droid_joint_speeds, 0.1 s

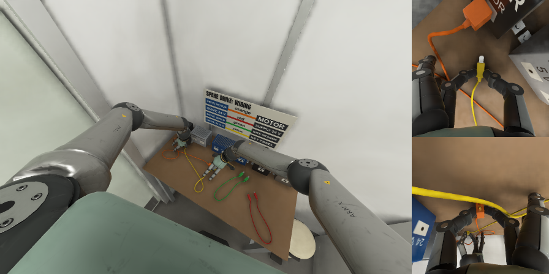R joints 65 -4 -112 47 -35 10 -32, 552 144 23, 2 47 -88, -100 4 0, 8, tips 0 -14 144, 23 89 140, 0 11 146, -23 89 140. L joints 74 32 -123 61 -41 -12 -108, 639 379 20, 27 21 -94, 61 -80 0, 7, tips 0 13 144, 23 -84 142, 0 -12 146, -23 -84 142. Torso joints 910. Base. Camera 130 29 813, 61 23 -76, 35 -94 0

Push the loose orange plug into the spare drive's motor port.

[0.00, 0.00, 0.00, 0.00, 0.00, 0.00, 0.00, 1.00, 0.000, 0.000, 0.000, 0.000, 0.000, 0.000, 0.000, 0.000, 0.000, 0.000, 0.000, 0.000, 0.06, 0.06, 0.01, 0.12, -0.04, -0.04, 0.02, 1.00, 0.000, 0.000, 0.000, 0.000, 0.000, 0.000, 0.000, 0.000, 0.000, 0.000, 0.000, 0.000, 0.000, 0.000, 0.000, 0.00]
